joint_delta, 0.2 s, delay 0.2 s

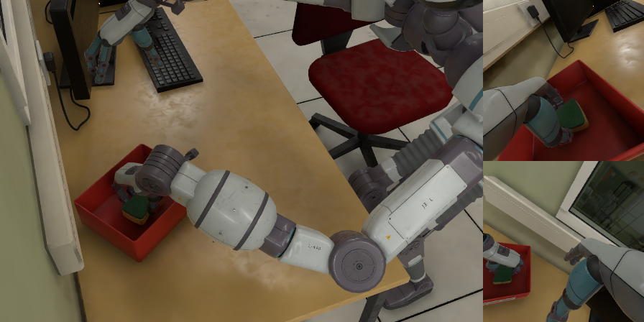R joints 115 46 -53 100 -121 95 -137, 833 -236 306, 0 0 -100, 100 0 0, 119, tips 21 -14 152, 30 130 154, 6 130 155. L joints 94 16 -47 78 59 -74 -13, 882 -52 36, 0 0 -100, -56 83 0, 43, tips 21 -26 154, 30 -89 155, 5 -89 155. Torso joints 285. Camera 944 791 1105, -24 -62 -75, -94 35 1

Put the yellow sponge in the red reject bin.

L497500500499499503499485t500494499i500503500m500504499
